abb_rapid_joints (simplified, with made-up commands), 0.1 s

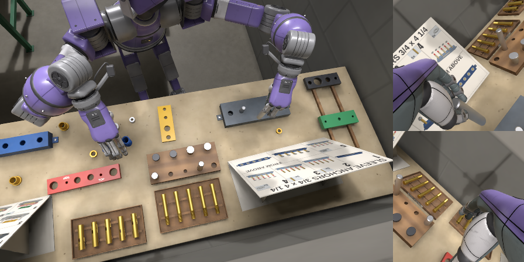R joints 118 52 -37 117 -106 115 -130, 480 -227 249, 0 0 -100, 100 0 0, 96, tips 15 -12 123, 21 106 124, 4 106 125, -13 107 122. L joints 114 57 -48 95 86 -88 2, 562 264 193, 0 0 -100, -84 54 0, 11, tips 15 -34 124, 24 -59 125, 6 -60 125, -10 -43 55. Torso joints 329. Base. Camera 748 -120 920, -27 16 -95, 41 91 4
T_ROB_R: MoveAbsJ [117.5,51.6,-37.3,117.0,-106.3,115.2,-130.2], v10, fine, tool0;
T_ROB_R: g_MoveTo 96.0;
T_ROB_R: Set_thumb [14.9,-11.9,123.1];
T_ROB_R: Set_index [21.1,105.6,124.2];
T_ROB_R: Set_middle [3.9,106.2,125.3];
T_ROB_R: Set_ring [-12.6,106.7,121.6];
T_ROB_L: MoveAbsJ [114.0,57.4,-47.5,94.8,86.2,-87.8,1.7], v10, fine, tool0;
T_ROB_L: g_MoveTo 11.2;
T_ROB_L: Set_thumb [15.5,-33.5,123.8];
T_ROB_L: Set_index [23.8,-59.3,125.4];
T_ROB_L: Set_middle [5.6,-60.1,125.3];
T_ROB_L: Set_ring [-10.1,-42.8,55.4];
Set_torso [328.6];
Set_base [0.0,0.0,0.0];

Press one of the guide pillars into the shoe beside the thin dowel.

T_ROB_R: MoveAbsJ [117.3,51.7,-37.3,117.1,-106.4,115.1,-130.2], v10, fine, tool0;
T_ROB_L: MoveAbsJ [112.9,62.6,-46.2,92.3,88.8,-88.2,-4.3], v300, fine, tool0;
T_ROB_L: g_MoveTo 0.0;
T_ROB_L: Set_thumb [17.3,-53.1,116.2];
T_ROB_L: Set_index [21.7,-48.5,121.5];
T_ROB_L: Set_middle [6.1,-50.9,121.3];
T_ROB_L: Set_ring [-10.1,-42.9,55.4];
Set_torso [329.6];
